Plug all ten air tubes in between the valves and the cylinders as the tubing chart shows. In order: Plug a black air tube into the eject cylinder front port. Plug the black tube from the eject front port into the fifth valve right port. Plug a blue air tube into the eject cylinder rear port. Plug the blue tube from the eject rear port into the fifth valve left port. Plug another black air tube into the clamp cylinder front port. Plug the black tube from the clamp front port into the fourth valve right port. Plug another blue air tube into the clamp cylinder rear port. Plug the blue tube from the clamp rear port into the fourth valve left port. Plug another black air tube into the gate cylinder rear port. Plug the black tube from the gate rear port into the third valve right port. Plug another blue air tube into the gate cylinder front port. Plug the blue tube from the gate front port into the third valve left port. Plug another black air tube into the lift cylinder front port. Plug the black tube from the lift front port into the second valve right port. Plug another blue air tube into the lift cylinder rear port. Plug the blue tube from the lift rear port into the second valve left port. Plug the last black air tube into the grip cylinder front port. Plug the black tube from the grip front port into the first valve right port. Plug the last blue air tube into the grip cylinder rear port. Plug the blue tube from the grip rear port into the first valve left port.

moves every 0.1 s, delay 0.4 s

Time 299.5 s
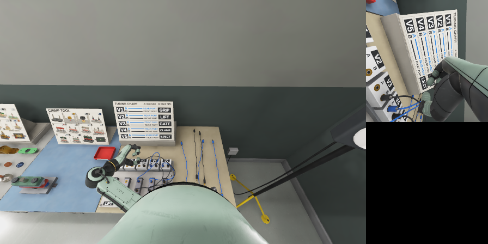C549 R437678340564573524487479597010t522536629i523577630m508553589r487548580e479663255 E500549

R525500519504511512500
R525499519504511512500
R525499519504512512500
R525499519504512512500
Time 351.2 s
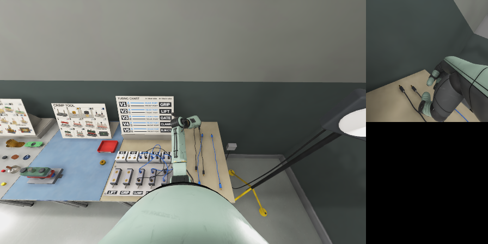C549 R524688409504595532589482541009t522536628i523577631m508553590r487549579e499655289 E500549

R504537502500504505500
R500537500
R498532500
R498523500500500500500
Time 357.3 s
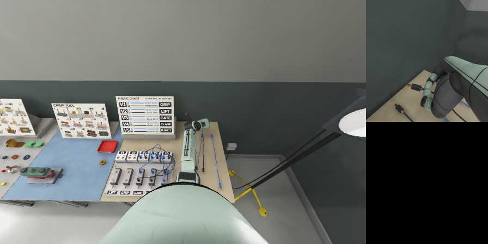C549 R538696417494585552596490527000t522547629i526561631m508554576r486552567e505654291 E500549

R496456479505496496500
R496459476504496496500
R496463471503496496500
R496465469503495496500
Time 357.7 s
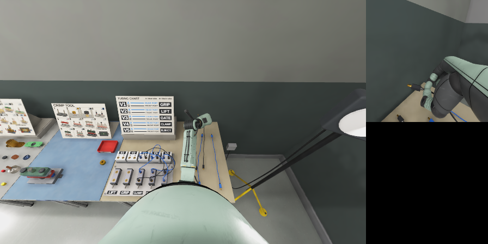C549 R538674411495580559594483530000t522547629i525561631m508554576r486552567e505658283 E500549

R495468468503495496500
R495469468502496496500
R495470469502496496500
R495472471502496496500
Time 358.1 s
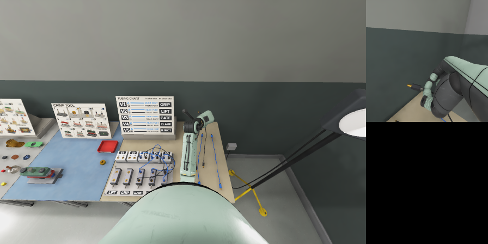C549 R536656399497577564590475535000t522547629i525561631m508554576r486552567e504661274 E500549

R495473474502496496500
R493475477501495495500
R490478481500495495500
R485480486499494496500
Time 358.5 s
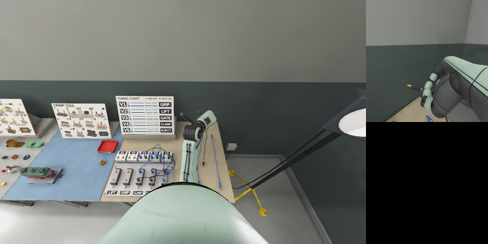C549 R534642385498575566586468539000t522547629i525561631m508554576r486552567e503663265 E500549

R481482491499492496500
R478484495499491495500
R474485499499490495500
R469487502499489496500t503522486
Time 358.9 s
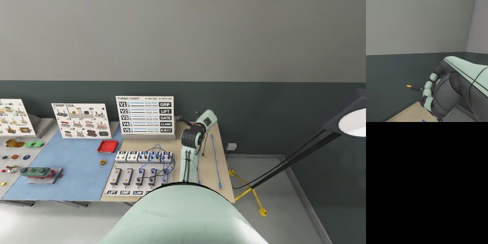C549 R530631375498574567580461545000t522547629i525561631m508554576r486552567e503664260 E500549

R466490505498489495500t503518489i504483488m500500499
R462492506497487495500t503520487i504481486
R457495506496486495500t503522485i505480484
R454498506495485494500t503524485i505479483
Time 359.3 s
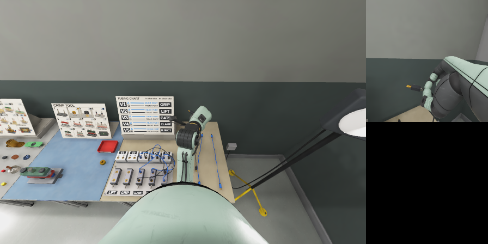C549 R519624373494575566570456556000t522547629i525561631m508554576r486552567e502664262 E500549

R451501507495484494500t503521486i505480485
R450502507495484494500t503523485i505479484m500500501
R450503507495484494500
R450502507495484493500
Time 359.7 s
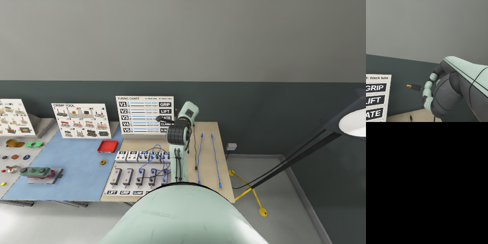C549 R501621376489579560554454571000t523547629i525561631m508554575r486552567e499663268 E500549

R451502507494484493500
R451502507494484493500i505479483
R451502507495484493500
R451501507495485493500
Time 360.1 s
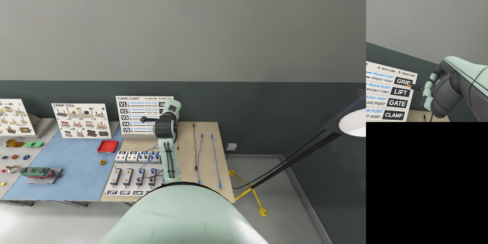C549 R478623378484585550530456584000t523547629i525561631m508554576r486552567e494660275 E500549

R452501507494485492500
R453501507494485492500
R455502508494486493500
R456502507494486493500
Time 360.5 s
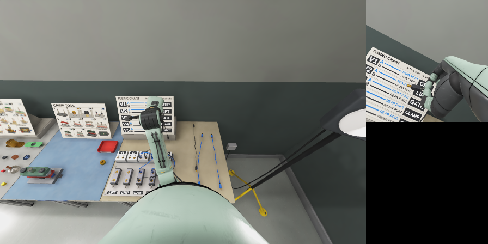C549 R456624381484591539504461592000t523547629i525561631m508554576r486552567e486656284 E500549

R456501506494486492500
R459500506494488492500
R462500506494489493500
R467501505494490494500
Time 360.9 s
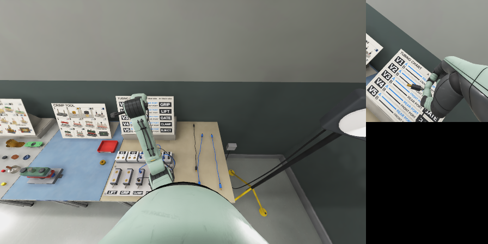C549 R436625384489596527479471593000t523547629i525561631m508554576r486552567e477649294 E500549

R472501504495491494500
R476501504495492495500
R479501503495493495500
R483501502496495496500
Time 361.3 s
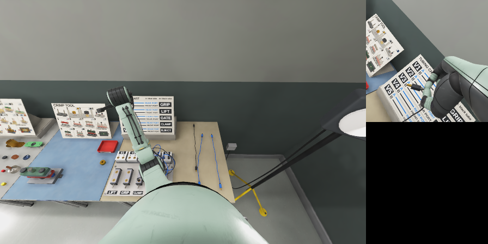C549 R418625386497599516459484590000t523547629i525561631m508554576r486552567e467639302 E500549

R487500502497496497500
R491499502497497498500t503522486i505480485
R494500501498498499500t502518489i504483488m500501499
R497500500t501514492i503487491m500501498r500501499
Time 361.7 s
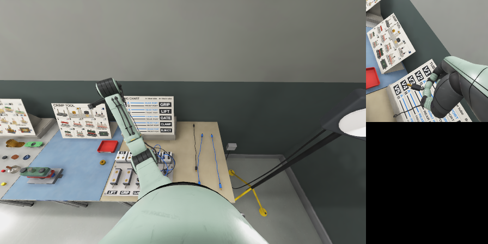C549 R408626387504600508448496585000t523547629i525561631m508554576r486552567e459631308 E500549

R499500500t501512493i502489493
Rm500499500
R500500500r500499501
hold
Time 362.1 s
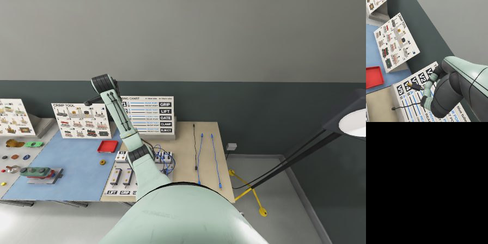C549 R404626388507600504445500583000t523546630i525561631m508554575r486552567e456626310 E500549

Rm500500501
hold
R499501497
R499503494501500499500
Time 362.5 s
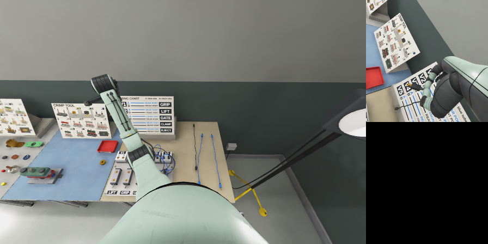C549 R404626388507600504445500583000t524546630i527561631m508554575r486552567e456626310 E500549

R497507487503502498500
R495511480504503498500
R494515473504503497500t500514492i501487491
R494518469505504496500t501516490i502485489
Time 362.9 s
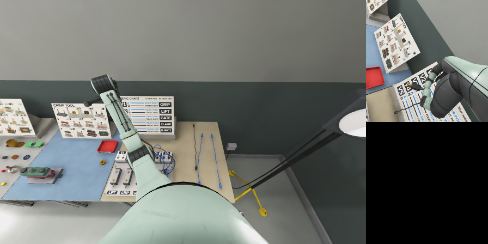C549 R404627387507600505445500583000t524546630i527561631m508554575r486552567e456627310 E500549

R493520466505504496500t501519489i502483488
R492521463505504495500t503521487i504481486
R492523462504504494500t503523485i505479484
R492525461504503493500t503524484i505478483
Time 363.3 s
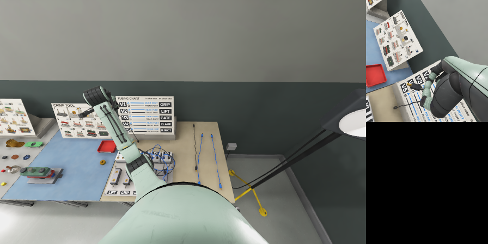C549 R402632378511599510448497586000t523546630i526561631m508554575r486552567e455633302 E500549

R493527461504503491500
R494530463504503490500
R494533466504502489500
R494535468504502487500
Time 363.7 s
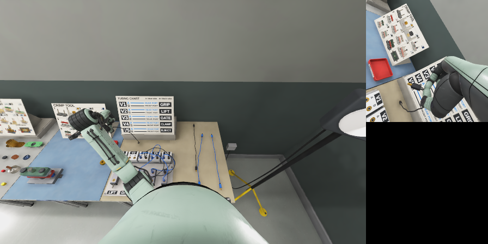C549 R399642362519597517453494588000t523546630i525561631m508554575r486552567e454643286 E500549

R495536470504502485500
R495536472505501484500
R495535474505500483500
R495533475506499483500
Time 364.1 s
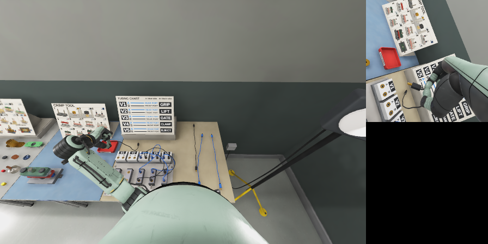C549 R396655346535591522456495590000t523546630i525561631m508554575r486552567e455650272 E500549

R494530475507498484500
R493528473507496485500
R493525473507495485500
R493523474508494485500
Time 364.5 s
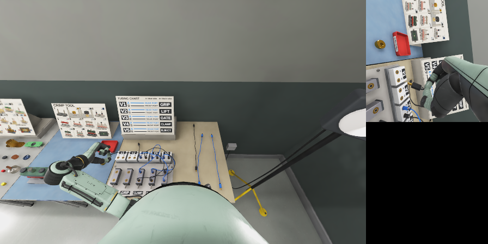C549 R395671334557577529456499590000t523546630i525561631m508554575r486552567e455653262 E500549

R493522477507494487500
R494522480506495489500
R496521486504496492500
R497519491502498495500
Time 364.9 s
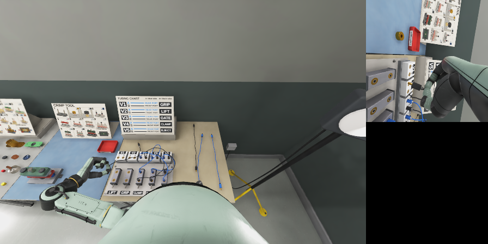C549 R393682323571558541451500587000t523547630i525561631m508554575r486552567e453653255 E500549

R499514496501499498500
R499510499
R500506500t503521486i505480485
Rt502517489i504484488m500501499r500501499
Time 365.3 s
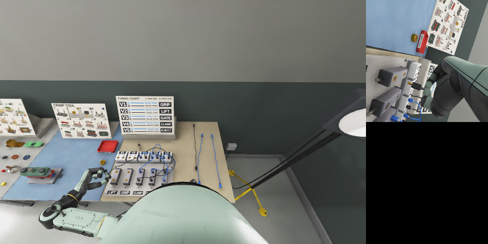C549 R391691315576542550445500583000t523547630i525561631m508554575r486552567e450652250 E500549

Rt501513492i503487491m500501498r500501498
Rt501512493i502488492m500500499r500500499
hold
Ri502488492m500499501r500500501
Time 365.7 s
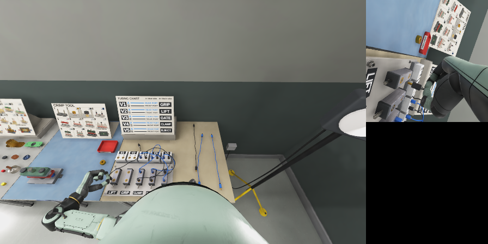C549 R390694315576541551444501583000t523546630i525561631m508554575r486552567e449651250 E500549

Rr500500501
hold
Rm500500501
hold
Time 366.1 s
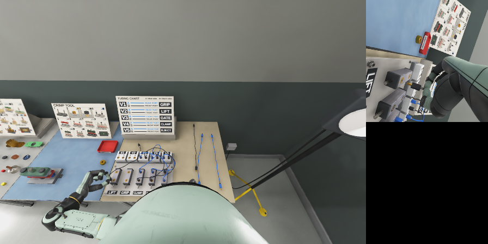C549 R390694315576541551444501583000t524546630i527562631m508554574r486552566e449651250 E500549

hold
R501503503
R502507505
R502508506
R502508505
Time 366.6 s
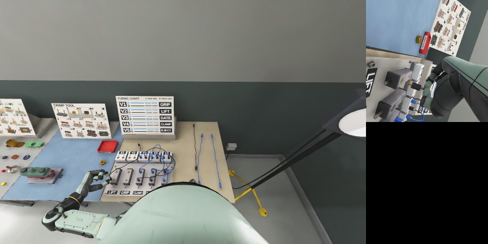C549 R390694315576541551444501583000t523546630i526562631m508554576r486552567e449651250 E500549

R501507503
R500506501
R500505500
R500504500
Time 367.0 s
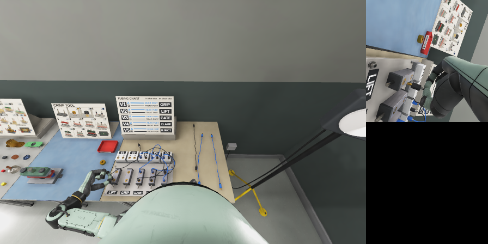C549 R391697317576541551444501583000t523546630i526562631m508554576r486552567e449651251 E500549

R500503500
R500503500
R499502498t501514492i502487491
R498502496t501516491i502485490
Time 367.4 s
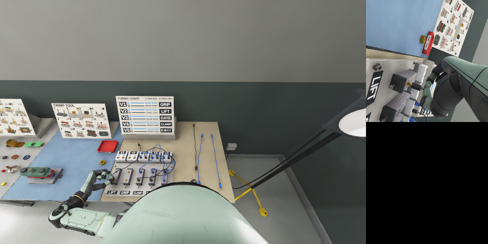C549 R391700317576541551444501583000t523546630i526562631m508554576r486552567e448651251 E500549

R498502495t502518489i503483488
R499502495t502520488i504481487
Rt503522486i505480485
R500501499t503524484i505478483
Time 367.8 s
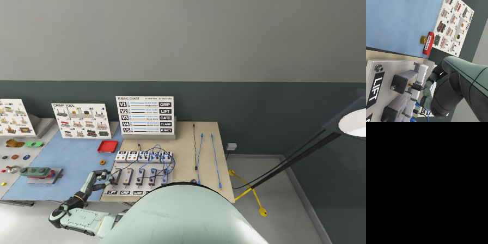C549 R390701317576541551444500583000t523546630i526562631m508554576r486552567e448651251 E500549

hold
hold
R500503499
R500505499
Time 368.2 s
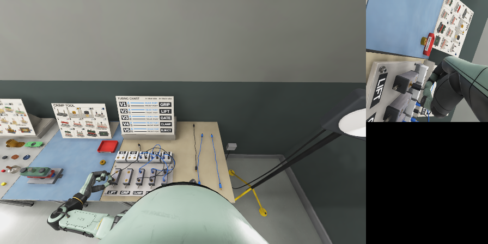C549 R390701315576541551444500583000t523546630i525561631m508554576r486552567e447650250 E500549

R500508500
R501510500
R502511499
hold
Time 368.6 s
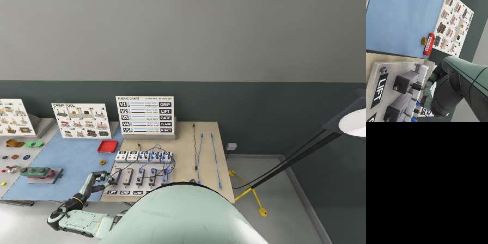C549 R390701315576541551444500583000t523546629i525561631m508554576r486552567e447650250 E500549

R501506500
R501503500
R501501500
R501500500
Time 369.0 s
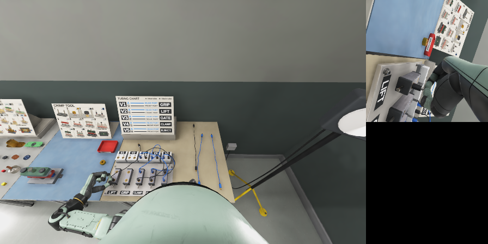C548 R389703315576541551444500583000t523546629i525561631m508554576r486552567e445649251 E500549

R501499500
hold
Rt503522486i505480485
Rt502518489i504483488m500501499
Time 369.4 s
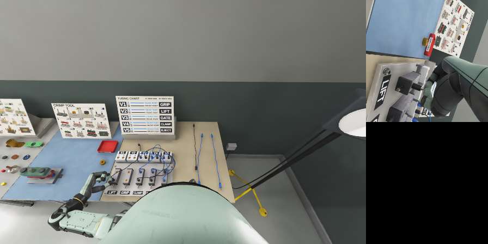C549 R390703315576541551444500583000t523546629i525561631m508554576r486552567e447650250 E500549

Rt502516491i504485490m500501498r500500499
Rt501510493i502492493m500500502r500499502
Rt500499497i500505497m500498508r500497507
Rt500491499i499513499m500497509r500499509
Rt499490500i498514500m499499511r500498510
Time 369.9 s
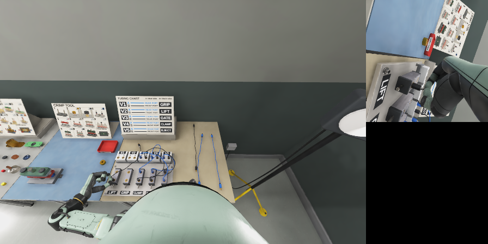C549 R390702315576541551444501583000t523546630i525562631m508555575r486552567e447650250 E500549

Rt499490501
Rt500496501i499504501m500501506r500498504
Rt500499500
Rt500501500m500500501r500500501
hold
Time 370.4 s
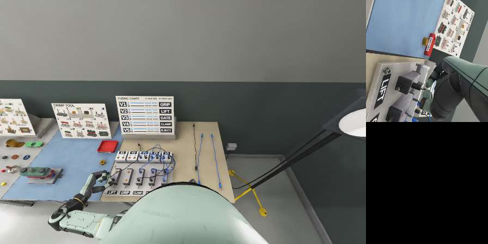C549 R390702315576541551444501583004t523540628i524573630m508552584r487550575e447650250 E500549

hold
R498499499
R496497497
R492493495
R488488493
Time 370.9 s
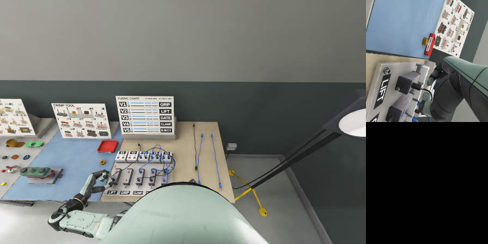C549 R390702315576541551444501583009t522536629i523577631m508553590r487548580e447650250 E500549

R487481492500500502500
R488475492500501503500
R492473494500501506500
R495474496500502510500
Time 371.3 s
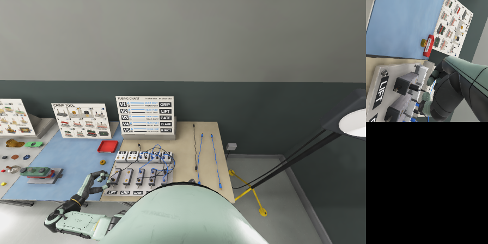C549 R387700313576541551444501583009t522536629i523577631m508553590r487548580e445649250 E500549

R499478498499503514500
R500480500499503516500
R503482502499504516500
R505484505498505516500
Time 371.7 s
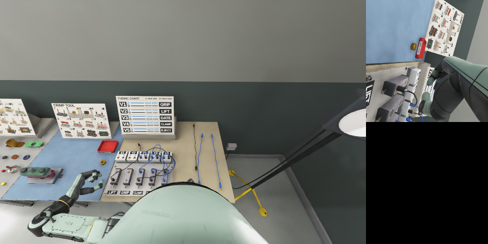C549 R383690310573547550445496583009t522536629i523577631m508553590r487548580e444648249 E500549

R509488511498507516500
R513491518498509515500
R516495523497510513500
R519498527496512512500
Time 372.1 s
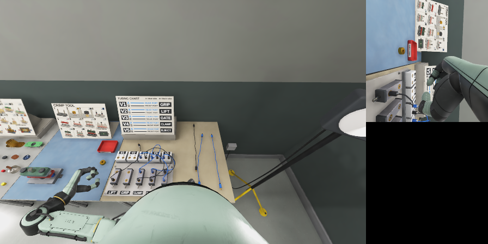C549 R382682310561565545452485586009t522536629i523577631m508553590r487548580e449652249 E500549

R520498529496513513500
R520498529497513512500
R521498529498513511500
R521499529498513512500
